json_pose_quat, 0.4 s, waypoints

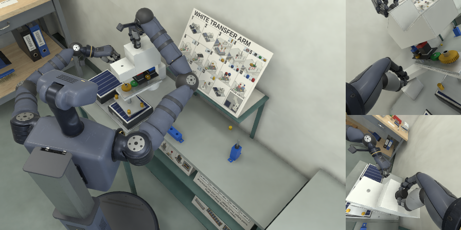R 597 -62 1189, 0 0 -100, 77 63 1, 19, tips 15 29 124, 24 62 125, 6 65 125, -10 43 56, -22 42 51. L 653 83 987, 20 -48 -85, -31 79 -52, 0, tips 11 -40 124, 23 -48 125, 6 -51 125, -10 -41 61, -22 -40 55. Base. Camera -496 -497 2101, 61 15 -78, 22 -98 -2
{"right": {"position": [0.597, -0.062, 1.189], "rotation": [0.001, 0.428, 0.904, 0.003], "gripper": 0.019, "thumb": [0.015, 0.029, 0.124], "index": [0.024, 0.062, 0.125], "middle": [0.006, 0.065, 0.125], "ring": [-0.010, 0.043, 0.056], "little": [-0.022, 0.042, 0.051]}, "left": {"position": [0.653, 0.083, 0.987], "rotation": [0.053, -0.181, 0.946, -0.264], "gripper": 0.000, "thumb": [0.011, -0.040, 0.124], "index": [0.023, -0.048, 0.125], "middle": [0.006, -0.051, 0.125], "ring": [-0.010, -0.041, 0.061], "little": [-0.022, -0.040, 0.055]}, "base": [0.000, 0.000, 0.000]}

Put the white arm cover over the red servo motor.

{"right": {"position": [0.595, -0.063, 1.125], "rotation": [0.002, 0.428, 0.904, 0.004], "gripper": 0.005, "thumb": [0.016, 0.048, 0.118], "index": [0.022, 0.053, 0.122], "middle": [0.005, 0.054, 0.121], "little": [-0.021, 0.042, 0.051]}, "left": {"position": [0.653, 0.082, 0.987], "thumb": [0.011, -0.043, 0.123], "index": [0.023, -0.049, 0.125], "middle": [0.006, -0.049, 0.124], "ring": [-0.010, -0.040, 0.061], "little": [-0.021, -0.040, 0.055]}}
